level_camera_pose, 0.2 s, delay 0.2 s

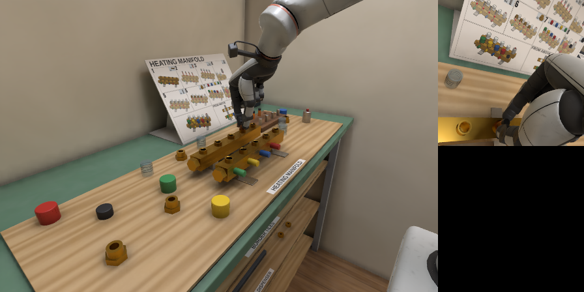R 68 224 685, 0 100 0, -38 1 93, 0, tips 22 50 177, 23 79 178, 9 64 90, -14 61 80, -31 59 73. Base. Camera 321, -1 41 91, 100 2 0
R517556421500600500462501593000t500500500i500500500m500500500r500500500l500500500 B500500500

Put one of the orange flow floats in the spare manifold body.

R517558421500600500462500593000t500507498i501494498m500501499r499500499l501500500
